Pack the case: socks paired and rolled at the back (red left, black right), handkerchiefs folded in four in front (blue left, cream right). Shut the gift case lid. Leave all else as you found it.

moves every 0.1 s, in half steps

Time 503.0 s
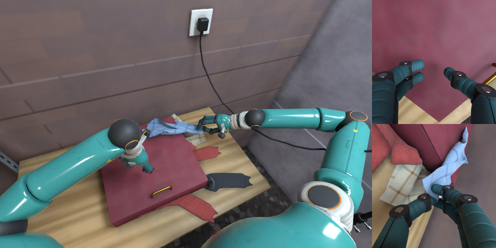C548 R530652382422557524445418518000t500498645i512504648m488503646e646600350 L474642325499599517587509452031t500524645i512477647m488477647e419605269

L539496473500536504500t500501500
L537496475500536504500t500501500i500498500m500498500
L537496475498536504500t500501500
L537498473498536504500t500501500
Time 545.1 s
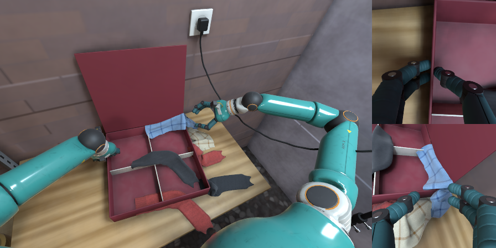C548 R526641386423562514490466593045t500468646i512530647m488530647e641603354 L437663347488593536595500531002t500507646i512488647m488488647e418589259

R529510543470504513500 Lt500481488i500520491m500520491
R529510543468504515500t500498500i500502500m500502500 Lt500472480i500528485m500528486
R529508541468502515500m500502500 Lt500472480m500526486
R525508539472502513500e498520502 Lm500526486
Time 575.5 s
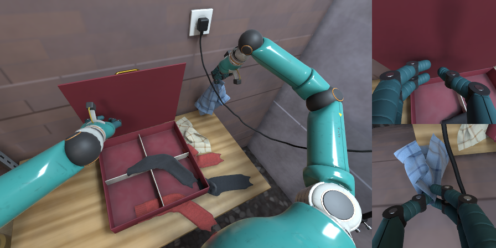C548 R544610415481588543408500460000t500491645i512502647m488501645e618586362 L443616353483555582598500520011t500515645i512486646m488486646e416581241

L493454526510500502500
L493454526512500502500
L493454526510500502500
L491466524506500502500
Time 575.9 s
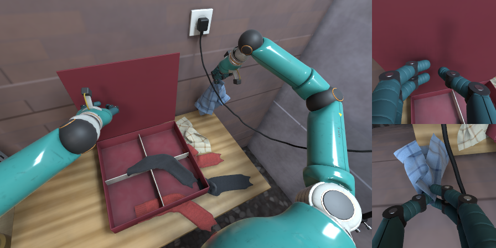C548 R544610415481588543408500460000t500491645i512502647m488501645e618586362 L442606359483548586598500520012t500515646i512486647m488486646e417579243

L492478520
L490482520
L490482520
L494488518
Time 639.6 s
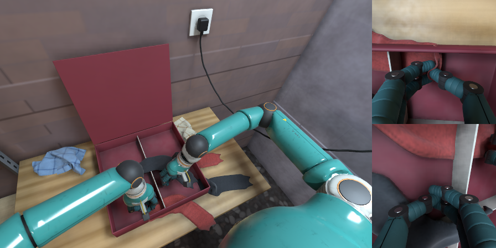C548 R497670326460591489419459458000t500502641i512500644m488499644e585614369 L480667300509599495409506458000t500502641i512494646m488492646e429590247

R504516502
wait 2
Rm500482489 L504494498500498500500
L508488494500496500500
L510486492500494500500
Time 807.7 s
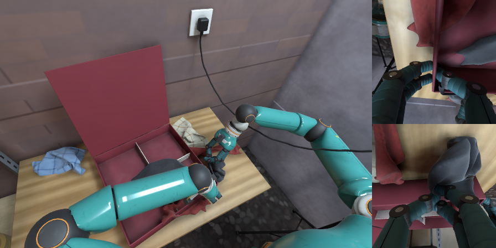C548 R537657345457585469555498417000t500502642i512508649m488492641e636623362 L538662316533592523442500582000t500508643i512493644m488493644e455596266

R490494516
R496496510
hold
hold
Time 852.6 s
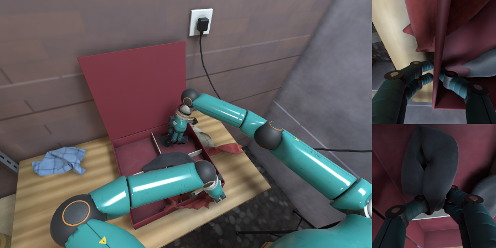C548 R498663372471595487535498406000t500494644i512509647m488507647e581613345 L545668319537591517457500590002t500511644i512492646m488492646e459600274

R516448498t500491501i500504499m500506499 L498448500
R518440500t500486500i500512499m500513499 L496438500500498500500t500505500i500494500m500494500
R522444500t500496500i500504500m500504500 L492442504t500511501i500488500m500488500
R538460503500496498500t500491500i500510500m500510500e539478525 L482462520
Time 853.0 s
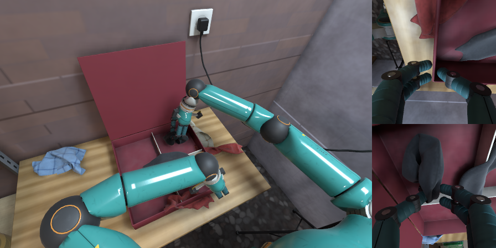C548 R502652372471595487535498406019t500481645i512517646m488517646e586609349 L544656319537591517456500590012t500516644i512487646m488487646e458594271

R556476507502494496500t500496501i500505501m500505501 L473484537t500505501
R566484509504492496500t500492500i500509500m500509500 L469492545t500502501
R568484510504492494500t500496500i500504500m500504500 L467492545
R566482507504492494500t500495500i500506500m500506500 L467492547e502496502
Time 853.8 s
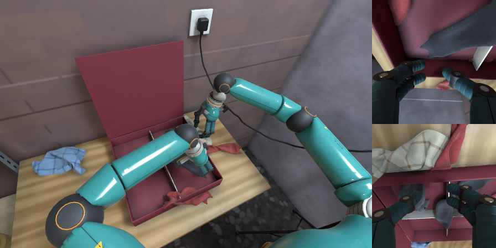C548 R529646373477597490543501410040t500471646i512528646m488528646e613608361 L531653340537591517457501590026t500522646i512479646m488480646e459597274

R560518487i500502500m500502500 L463520565
R560516487 L463518563
R554516487 L467516557
R532510493 L479510536e510506514
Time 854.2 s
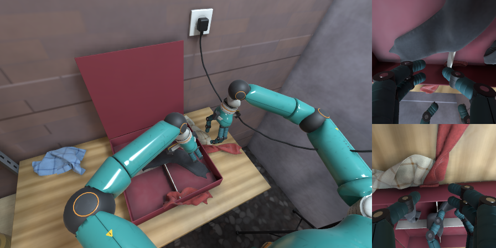C548 R542650370477597490543501409043t500469646i512530646m488530646e627610362 L523657353537591517457501590026t500522646i512479646m488480646e462601280

R512504498e512500500 Le504496504
hold
L500498500
hold
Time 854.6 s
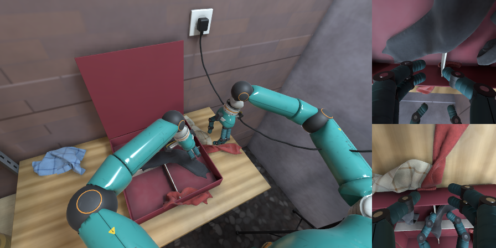C548 R544650369477597490543500410043t500469646i512530646m488530646e629611362 L522658355537591517457501590026t500522646i512479646m488480646e463601280

hold
R498498500
L500500502
R500498500 L500500502
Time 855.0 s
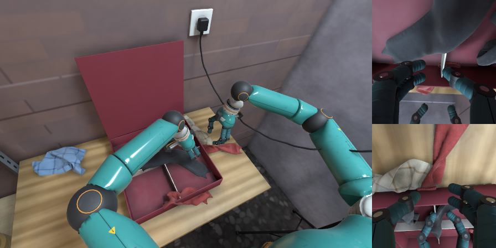C548 R543650370477597490543500410043t500469646i512530646m488530646e628610363 L522658355537591517456500590026t500522646i512479646m488480646e463601280

hold
hold
hold
L500506510498498504500t500498499i500501500m500501500
L502512522498498508500t500494498i500504499m500504499
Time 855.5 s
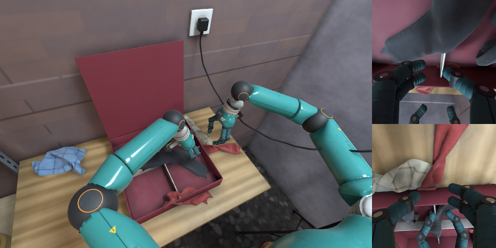C548 R543650370477597490543500410043t500469646i512530646m488530646e628610363 L521658356535592517456501590025t500522645i512479646m488480646e464601281

L503514526496498508500t500497499i500502499m500502499
L504514522496498508500t500492497i500506498m500506498
L502518512t500499500i500501500m500501500
L500524504500498502500t500492498i500507499m500506499
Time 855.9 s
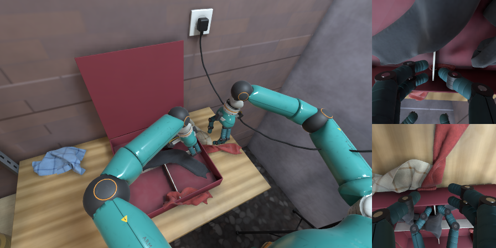C548 R543650370477597490543500410043t500469646i512530646m488530646e628610363 L522661361531594515455500589015t500516643i512483645m488484645e468602286

L498526502t500502502i500499501m500498501
L500524500t500491497i500508498m500507498
L500516500t500504502i500498501m500498501
Lt500496499i500504499m500504499
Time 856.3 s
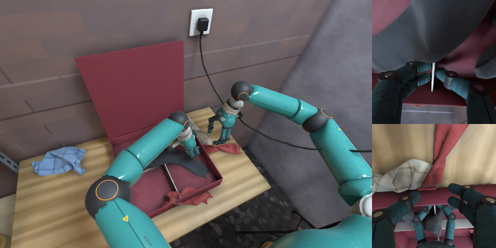C548 R543650370477597490543500410043t500469646i512530646m488530646e628610363 L522666361530594515454500589006t500511643i512488645m488487645e468604287

Lt500506503i500496502m500497502
hold
hold
hold
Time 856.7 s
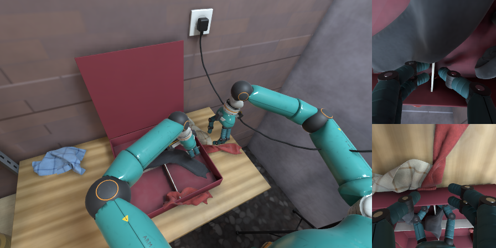C548 R543650370477597490543500410043t500469646i512530646m488530646e628610363 L522666361530594515454500589015t500516645i512484647m488485646e468604287

L500502500t500498500i500502500m500502500
L500506500t500496498i500503499m500502499
Lt500486494i500511496m500510496
Lt500496500i500505500m500504500
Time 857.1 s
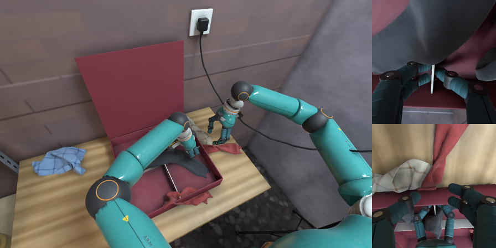C548 R543650370477597490543500410043t500469646i512530646m488530646e628610363 L522667361530594515454500589006t500511643i512488645m488488645e468605287

hold
Lt500500501i500502500m500501500
Lt500484492i500513494m500513494
Lt500473483i500522488m500522489
Lt500473482i500524487m500523488
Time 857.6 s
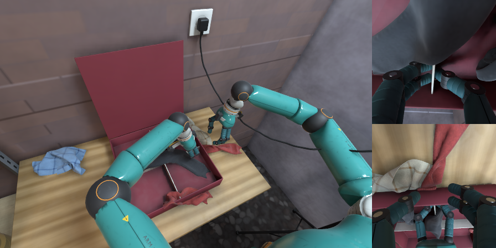C548 R543650370477597490543500410043t500469646i512530646m488530646e628610363 L522667361530594515454500589000t500506643i512492645m488492645e468605287

Li500523488
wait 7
L500492500
L500484502
L500480502
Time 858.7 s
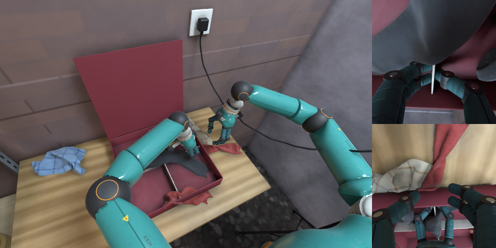C548 R543650370477597490543500410043t500469646i512530646m488530646e628610363 L522667361530594515454500589000t500506643i512492645m488492645e468604287

R500500500 L500480500e500484498
L490486494e494484492
L482494490
L474498487
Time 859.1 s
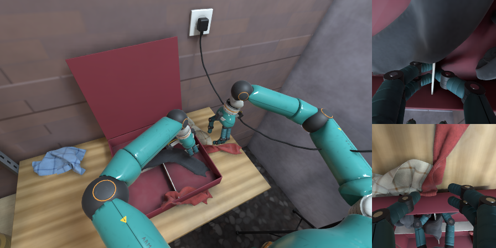C548 R543650370477597490543500410043t500469646i512530646m488530646e628610362 L520664360530594515454500589000t500506643i512492645m488492645e467602285

L474498487
L474496487
L476498487
L476498489
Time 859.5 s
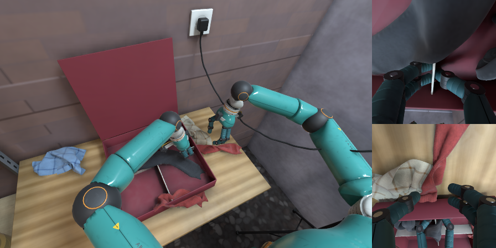C548 R543650370477597490543500410043t500469646i512530646m488530646e628610362 L516664358531594515455500589000t500506643i512492645m488492645e464603282

L476498487
L476498487
L478496488
L486496492
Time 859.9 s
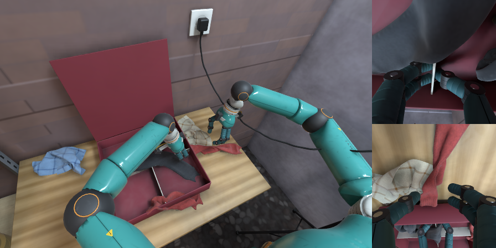C548 R543650370477597490543500410043t500469646i512530646m488530646e628610362 L510664355531594515455500589000t500506643i512493645m488492645e461603278

hold
hold
hold
hold
R474508499500498498500t500501500i500499500m500499500
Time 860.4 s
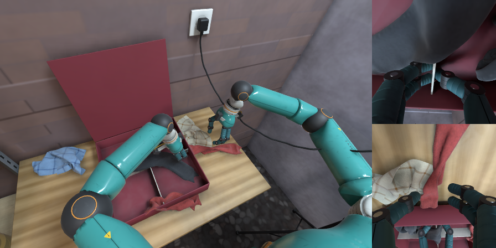C548 R543650370477597490543500410043t500469646i512530646m488530646e628610362 L509664354530594515455500589000t500506643i512493645m488492645e461603278

R450516501498498496500t500502500i500497500m500497500
R440520499498498496500t500506499i500496500m500496500
R442520499498498496500t500503500i500497500m500497500
R442520499498498496500t500505499i500496500m500497500
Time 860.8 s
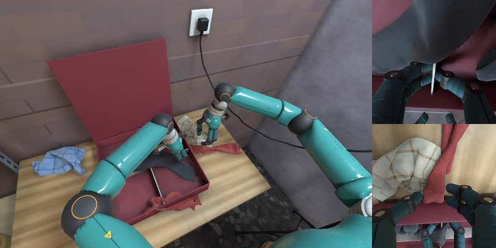C548 R530655370481597487544497410036t500474645i512526646m488526646e615612361 L509664355530594515455500589000t500506643i512493645m488492645e461603278

R444520499500496496500t500510497i500492498m500492498
R458520497t500503500i500498500m500498500
R474522495t500506499i500495499m500495499
R482524496t500496502i500501501m500501501
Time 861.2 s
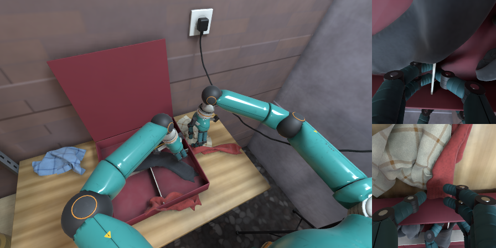C548 R522659369483598487546496411026t500479644i512522646m488522646e604613358 L509664355530594515455500589000t500506643i512493645m488492645e461603278

R482522496
R488512498
hold
hold
hold
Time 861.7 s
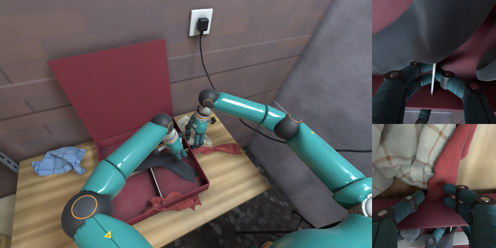C548 R520662369483598487546496411029t500476646i512522646m488523646e602614357 L509664355530594515455500589000t500506643i512493645m488492645e461603278

hold
hold
R502500498
hold
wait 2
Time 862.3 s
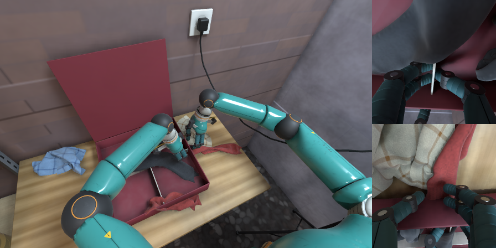C548 R520662368482598487546497411030t500476646i512522646m488523646e602614357 L509664355530594515455500589000t500506643i512493645m488492645e461603278

R500508500498500498500 L500496500
R500518500494500498500
R500522500494500498500 L500494500
R500520500496498498500 L502494500
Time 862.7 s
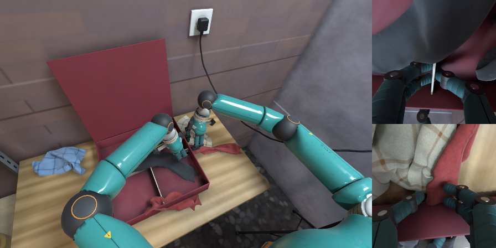C548 R520665369484597484546493411030t500476646i512522646m488523646e601616356 L509663355530594515455500589000t500506643i512493645m488492645e461603278

R500516498 L502494500
R500514500 L500494500
R500514502 L500494500
R500514500 L500494500
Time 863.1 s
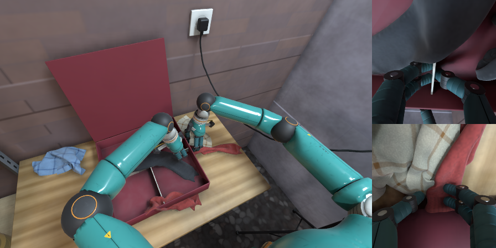C548 R520669369485597483546492412030t500476646i512522646m488523646e600618356 L509663355530594515455500589000t500506643i512493645m488492645e461602278

hold
L500496500
R500500500
L500496500
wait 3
L500496498
hold
hold
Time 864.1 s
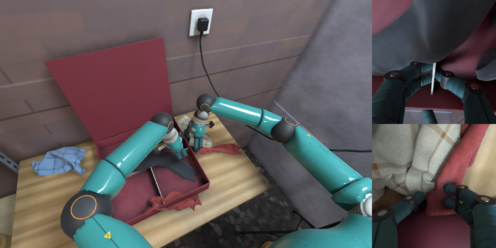C548 R520669369484597483546492412030t500476646i512522646m488523646e600618356 L509662355531594515455500589000t500506643i512493645m488492645e461602278

hold
Rt500503499i500499500m500499500
R500502500t500509497i500494498m500494498
R500504498t500505500i500495500m500496500
R502502496t500503501m500496501
R502500494t500502501i500497501
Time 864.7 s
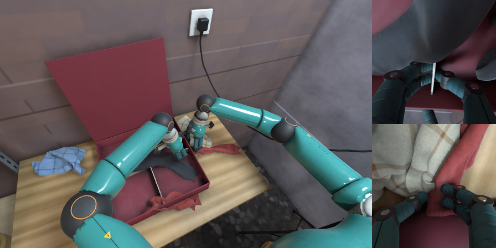C548 R520670368485597483546492412020t500482645i512518646m488519646e601619356 L509662354531594515455500589000t500506643i512493645m488492645e461602278

R504500494t500504500i500496500m500496500
Rt500505500i500496500m500495500
R502500496t500504500i500495500m500495500
Rt500504500i500496500m500495500
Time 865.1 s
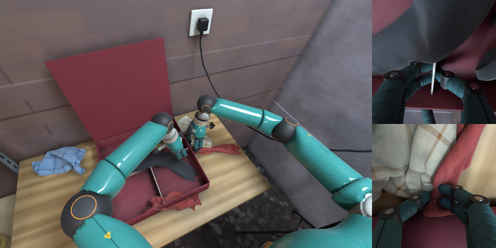C548 R521670367484597483546492412012t500486645i512514646m488515647e601619356 L509662354531594515455500589000t500506643i512493645m488492645e461602278

Rt500504500i500495500m500495500
Rt500504500i500495500m500495500
R500500498t500504500i500495500m500495500
Rt500505500i500495500m500495500
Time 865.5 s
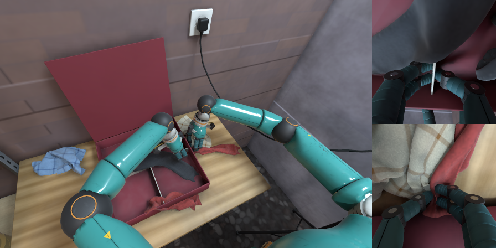C548 R521670367484597483546492412002t500490645i512509647m488509647e602619356 L509662354531594515455500589000t500506643i512493645m488492645e461602278

Rt500505500i500495500m500494500
Rt500506500i500494500m500494500
Rt500502499i500493499m500493499
Rt500510495i500492496m500492496
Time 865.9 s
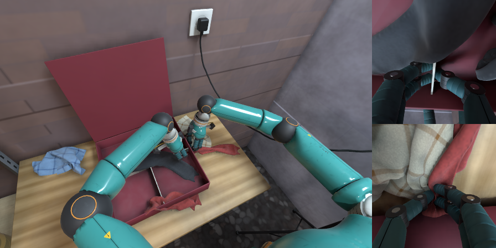C548 R521669367484597483546492412000t500491647i512507648m488507648e602619356 L509663354530594515455500589000t500506643i512493645m488492645e461602278

Rt500524487i500482490m500481490
Rt500534478i500474484m500474484
Rt500536475i500472483m500472483
hold
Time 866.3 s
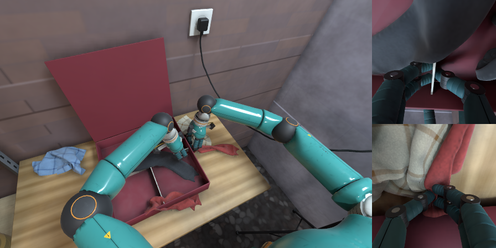C548 R521670367484597483546492412000t500493646i512505647m488505647e602619356 L509663354531594515455500589000t500506643i512493645m488492645e461602278

Rt500535476
hold
R500488500
R500476500e500482504
R500480498 Le500494500
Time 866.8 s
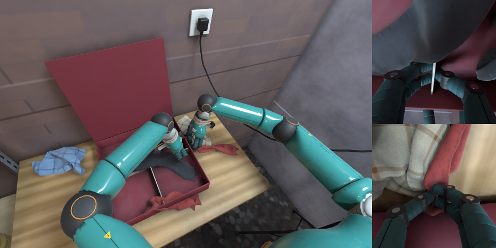C548 R521667367484597483546492412000t500493646i512505647m488505647e602617357 L509662355531594515455500589000t500506643i512493645m488492645e461603278

hold
hold
hold
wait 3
R500498500
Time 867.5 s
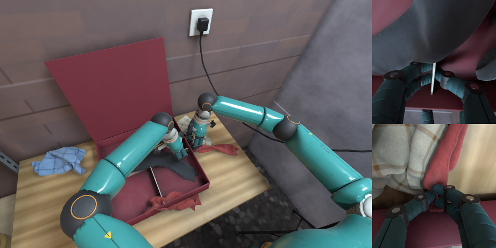C548 R521666367484597483546492412000t500493646i512505647m488505647e602617357 L509662354531594515455500589000t500506643i512493645m488492645e461602278

R500488502
R500478502
R502484500
hold
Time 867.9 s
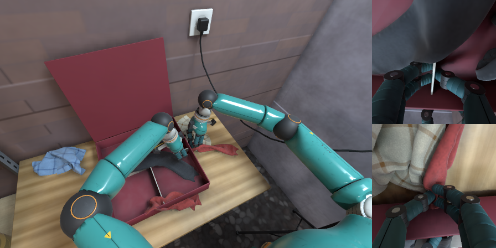C548 R521663367484597483546492412000t500493646i512505647m488505647e602615357 L509662354531594515455500589000t500506643i512493645m488492645e461602278

R500500500
hold
hold
R500490500 L500508500
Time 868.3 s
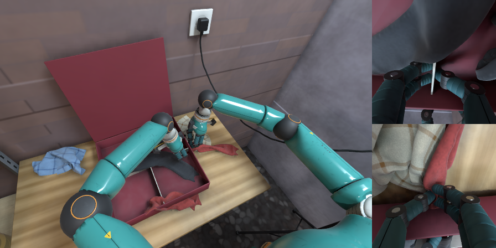C548 R521663367485597483546492412000t500493646i512505647m488505647e601615357 L509662354531594515455500589000t500506643i512493645m488492645e461602278

R500482500 L500516500
R500484500 L500514498
hold
hold
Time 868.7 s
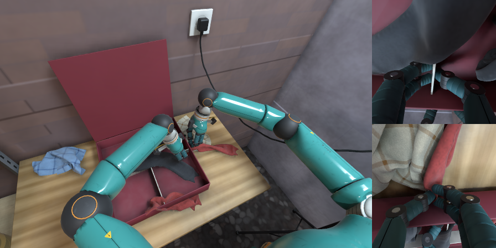C548 R521662367485597483546492412000t500493646i512505647m488505647e601614357 L510664355531594515455500589000t500506643i512492645m488492645e461603278

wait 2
R502484500 L498512498
R502476500 L498520498
R500478500
R500488500
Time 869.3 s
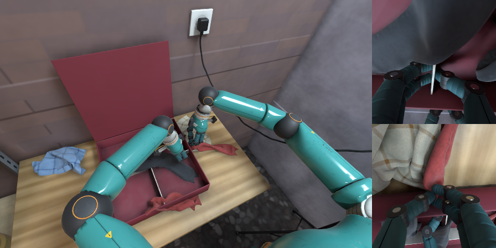C548 R521660367485597483546492412000t500494646i512505647m488502646e601613357 L510666354531594515455500589000t500506643i512492645m488492645e461604278

hold
hold
hold
R500480502 L496514500
R502472502 L496518500
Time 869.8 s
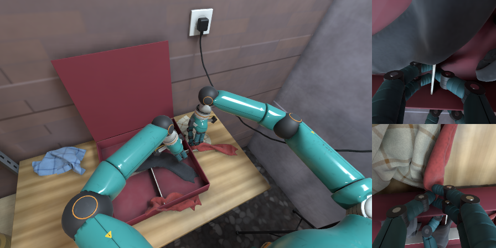C548 R521659367485597483546492412000t500494646i512504647m488502646e601613357 L510666355531594515455500589000t500506643i512492645m488492645e461604278

R502478500i500473484 L496516498
hold
L498510496
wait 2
R502480502
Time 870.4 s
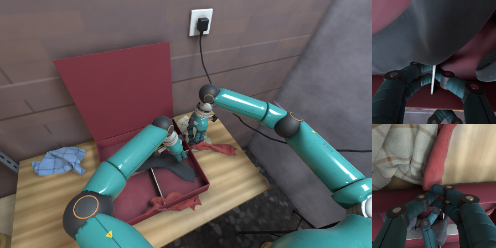C548 R521657367485597483547492412000t500494646i512504647m488502646e601612357 L510667355531594516454500589000t500506643i512493645m488492645e461604278

R502470502
R502472504
hold
hold
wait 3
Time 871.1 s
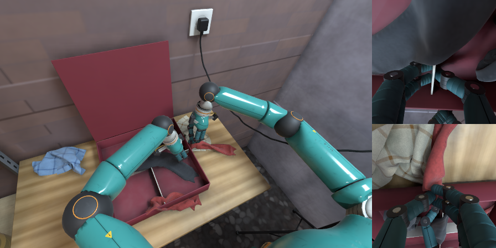C548 R521655367485597483546492412000t500494646i512503646m488502646e601611357 L510666355531594516455500589000t500506643i512493645m488492645e461604278

R500472504
R500462504
R500470502
hold
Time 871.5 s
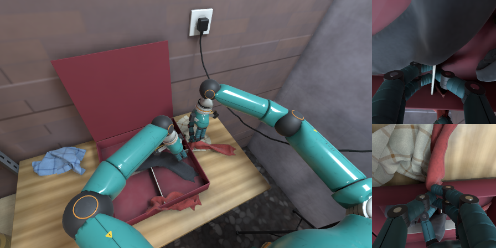C548 R521652366485597483547492412000t500496645i512503646m488503647e600610357 L510666355531594516454500589000t500506643i512493645m488492645e461604278

hold
R502490504t500531477
Rm500476485
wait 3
R500490502
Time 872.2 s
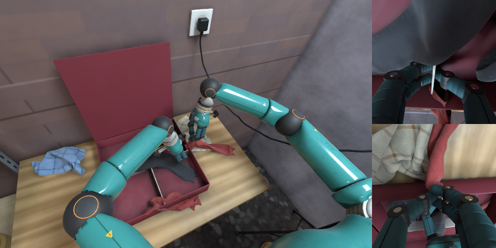C548 R521651367485597483547492412000t500496645i512503646m488502646e600609357 L510667355531594516454500589000t500506643i512493645m488492645e461604278

R500478502
R500468502
R500472502
hold
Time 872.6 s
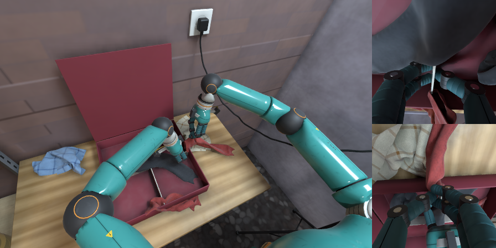C548 R521646367484597483546492412000t500496645i512503646m488501646e600607356 L509668354530594515454500589000t500506643i512493645m488492645e461605278

hold
hold
hold
hold
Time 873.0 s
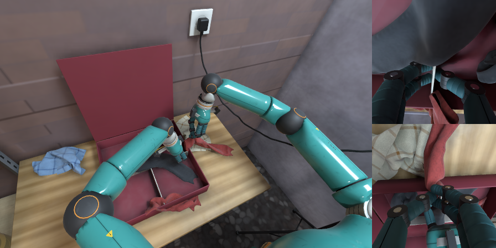C548 R521646367484597483546492412000t500496645i512503646m488501646e600607356 L509668354530594515454500589000t500506643i512493645m488492645e461605278

hold
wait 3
R500486498
R500474498e498478498
R498478500
